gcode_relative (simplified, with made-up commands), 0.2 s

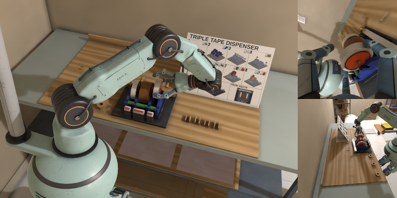R 380 -191 157, -4 94 -34, 2 -34 -94, 88, tips 0 -46 147, 51 21 146, -50 21 147. Base. Camera -612 -445 1035, 69 21 -69, 32 -95 3

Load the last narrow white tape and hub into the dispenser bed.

G91 G1 X0.0 Y0.0 Z-3.4 A0.0 B0.0 C0.0 S72.8
